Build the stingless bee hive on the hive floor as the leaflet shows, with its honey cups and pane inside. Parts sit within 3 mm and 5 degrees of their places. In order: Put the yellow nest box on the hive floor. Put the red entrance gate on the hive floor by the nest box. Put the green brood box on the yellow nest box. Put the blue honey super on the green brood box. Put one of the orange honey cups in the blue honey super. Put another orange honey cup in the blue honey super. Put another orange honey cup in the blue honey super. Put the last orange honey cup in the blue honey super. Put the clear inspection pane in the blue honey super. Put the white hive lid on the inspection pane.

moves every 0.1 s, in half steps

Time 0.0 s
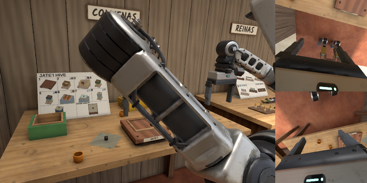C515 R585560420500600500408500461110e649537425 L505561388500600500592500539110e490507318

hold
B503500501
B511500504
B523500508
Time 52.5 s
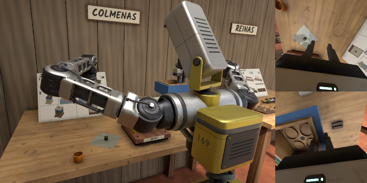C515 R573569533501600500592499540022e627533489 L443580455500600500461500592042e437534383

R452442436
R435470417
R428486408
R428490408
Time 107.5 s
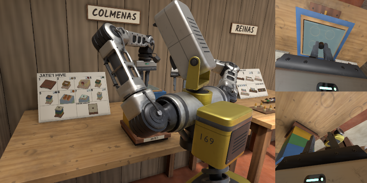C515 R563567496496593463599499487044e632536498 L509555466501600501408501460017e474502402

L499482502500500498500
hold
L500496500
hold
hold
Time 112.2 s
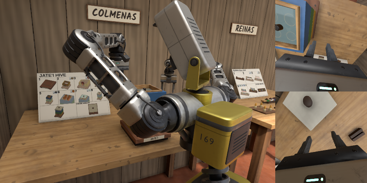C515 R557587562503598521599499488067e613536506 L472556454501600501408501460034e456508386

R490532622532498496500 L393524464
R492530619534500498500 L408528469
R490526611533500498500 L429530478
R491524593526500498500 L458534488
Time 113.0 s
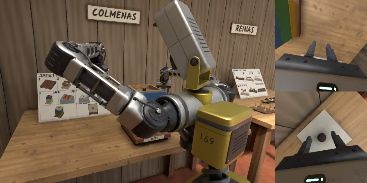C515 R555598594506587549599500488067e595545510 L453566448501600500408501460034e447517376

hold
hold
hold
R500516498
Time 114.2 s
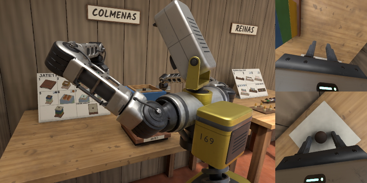C515 R554610594506586550599500489067e595550511 L453566448501600501408501460034e447517376

R500500500500500500460
R500500500500500500460
R500500500500500500460
R500500500500500500490
R500500500500500500490
R500500500500500500490
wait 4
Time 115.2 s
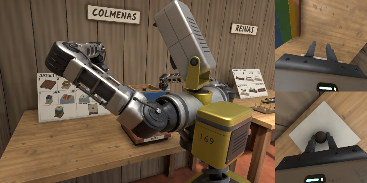C515 R554610594506586550599500488035e595550511 L453566448501600501408501460034e447517376

R500484500
R498464500500496500500
R496434499500488502500
R495412497500482502500
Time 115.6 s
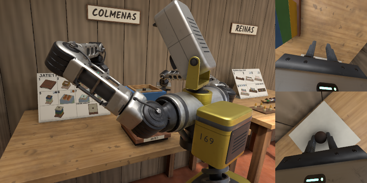C515 R554601594503587550600500494035e597547510 L453566448501600500408501460034e447517376

R498394500500478500500
R499384502500474500500
R495376489500470500500e515450486
R490378465500468500500e527448483
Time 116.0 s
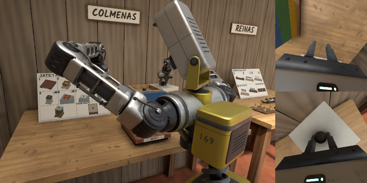C515 R553576592493587549599500515035e600538508 L453566448501600500408501460034e447517376

R476396436502468500500e543454481
R466420411500468502500e553464481
R460440394500468502500
R456450387500470500500
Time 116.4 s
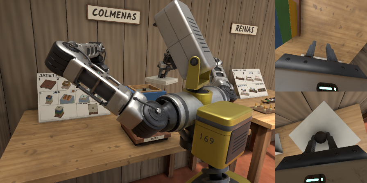C515 R546560572481586547592500538035e611530504 L453566448501600500408501460034e447517376

R454456386500472500500
R454458386498472500500
R455458383498470500500
R457460383498470500500e511478485
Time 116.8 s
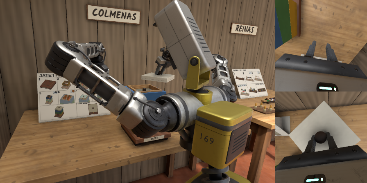C515 R536551548471587541582500557035e616526501 L453566448501600500408501460034e447517376

R458458385500472500500e503474485
R456456385500472500500e495472487
R455460381498472500500e489472488
R456462379498472500500e485472487
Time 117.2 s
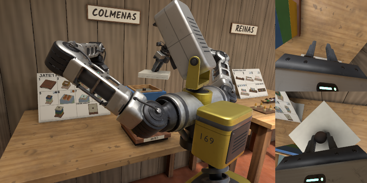C515 R527542523464587534568500573035e615521498 L453566448501600500408501460034e447517376

R457460381500470502500e478470487
R457456381500470502500e472466484
R462456384498472500500e469466483
R467458387498472500500e469466481
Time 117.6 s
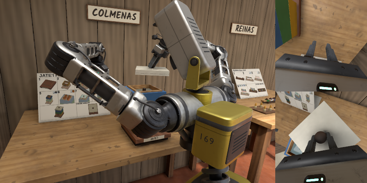C515 R519533498457587525551500586035e610514495 L453566448501600500408501460034e447517376

R466460385498472500500e466466477
R465464381500472500500e459464477
R465470387500472502500e459468477
R470482400500472502500e464476480
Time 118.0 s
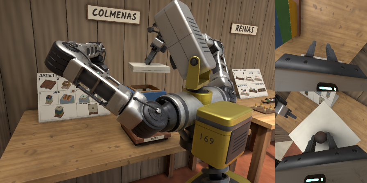C515 R512526474452586516531500595035e602506490 L453566448501600501408501460034e447517376

R479516429498474500500e477496497
R485548456498476500500e489514515
R494568483498480500500e502528526
R499570494500484500500e507532527
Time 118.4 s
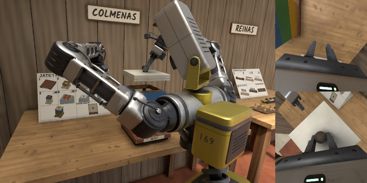C515 R509537465450586507515501599035e599508492 L453566448501600500408501460034e447517376

R500558500500490500500e505524519
R500540500e505514511
R500518500500498500500
hold
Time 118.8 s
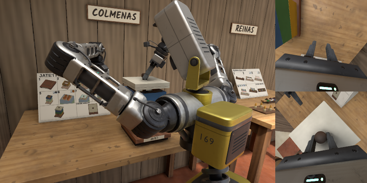C515 R509545465450586505511500599035e599512495 L453566448501600501408501460034e447517376

hold
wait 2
R500504500
R499512502
R499514502
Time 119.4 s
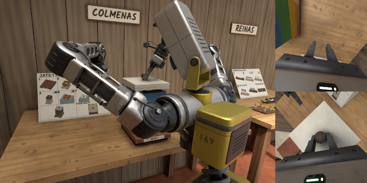C515 R509546465450586505511500599035e599512495 L453566448501600501408501460034e447517376

R499512502
R500510500
R500510498
R500510500500502502500
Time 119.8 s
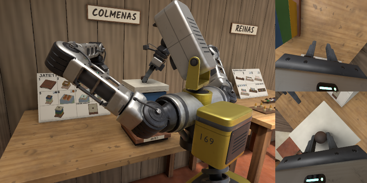C515 R508549466450586505511500599035e599513496 L453566448501600500408501460034e447517376

R500508500
R502504500
hold
R500500500
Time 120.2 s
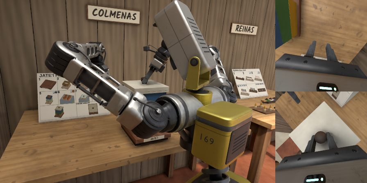C515 R508550466449586506512500599035e600513496 L453566448501600501408501460034e447517376

hold
hold
R500502500500500498521
hold
hold
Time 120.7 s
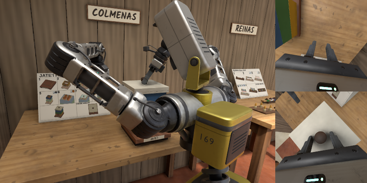C515 R508550466450586506512500599056e599513496 L453566448501600501408501460034e447517376

R500500500
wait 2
R500482500
R500460500
R500434500
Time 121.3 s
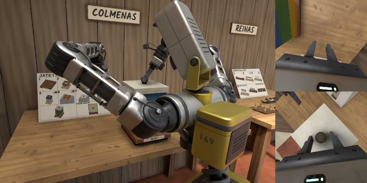C515 R508546466450586506512500599056e599512495 L453566448501600500408501460034e447517376

R500414500
R500406498e493468473
R500410498500500502540
R500430500500500502540
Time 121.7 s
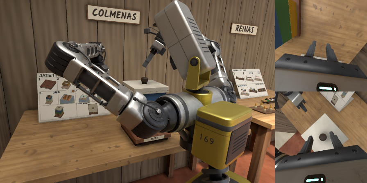C515 R508527465449586506512500599065e597506490 L453566448501600501408501460034e447517376

R498454500500500500540
R498478500500500500515
R500492500
hold
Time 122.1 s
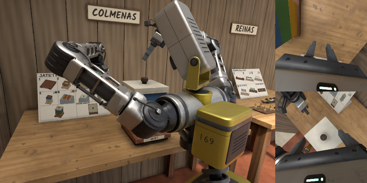C515 R508521465449586506512500599110e596505488 L453566448501600501408501460034e447517376

hold
hold
hold
hold
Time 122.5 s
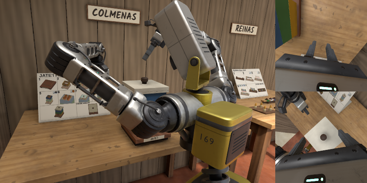C515 R508520465449586506512500599110e596505488 L453566448501600501408501460034e447517376

hold
hold
hold
hold
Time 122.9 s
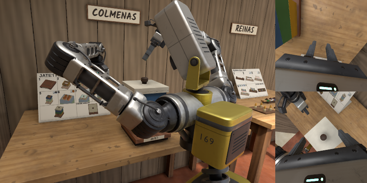C515 R508521465449586506512500599110e596505488 L453566448501600501408501460034e447517376

done
